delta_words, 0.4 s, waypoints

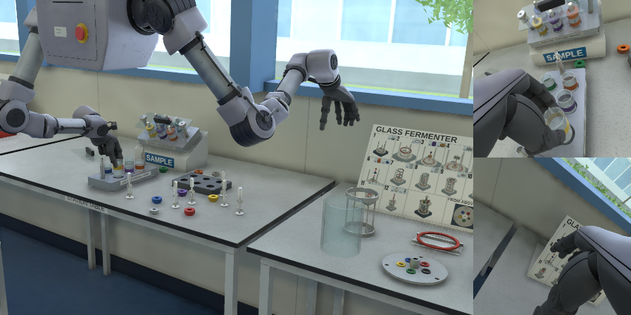R 307 322 1556, 0 100 0, 67 0 74, 96, tips 15 -12 123, 26 105 124, 5 106 125, -16 106 122, -40 102 103. L -421 532 1786, 27 96 1, -4 2 -100, 26, tips 15 -26 124, 22 -68 126, 5 -66 125, -12 -43 56, -28 -40 51. Base. Camera 1425, 1 27 96, 100 -3 0

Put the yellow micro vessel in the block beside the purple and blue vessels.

R right 0t500500500i500500500m500500500r500500500l500500500 L down 23 tipaway 0 close 15t502474492i499515496m500512495r500500500l500500500 B500500500
